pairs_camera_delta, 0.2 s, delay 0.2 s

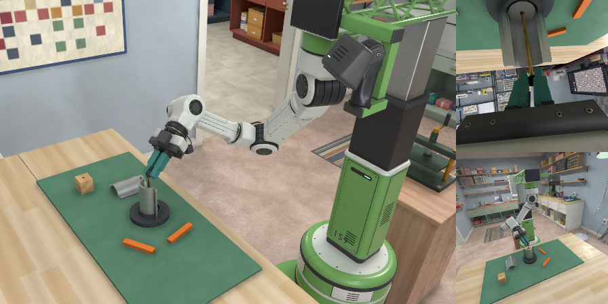R -213 57 1218, -45 83 -32, 86 31 -40, 12. Base. Camera 840, 7 -86 -51

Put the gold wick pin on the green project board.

position x=+2 y=-24 z=-14 rotation rx=-0.2 ry=-0.1 rz=+0.1 grip=-12 | base forward=+0 left=+0 turn_left=+0.0
